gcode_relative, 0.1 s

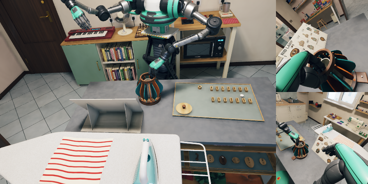R 533 -213 1339, -34 26 -90, 59 81 1, 96, tips 15 -12 123, 21 106 124, 4 106 125, -13 107 122, -28 104 102. L 429 230 980, 9 -8 -99, -86 50 -11, 4, tips 15 -37 124, 23 -56 126, 6 -56 125, -10 -42 56, -22 -42 51. Base. Camera 1333 901 1764, -56 -53 -63, -60 79 -13

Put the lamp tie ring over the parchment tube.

T2 G91 G1 X0.0 Y0.0 Z0.0 A0.0 B0.0 C0.0 S0.0
T2 M100 (thumb) -0.5 7.1 2.0
T2 M100 (index) 0.5 -4.0 1.5
T2 M100 (middle) 0.1 -3.5 1.5
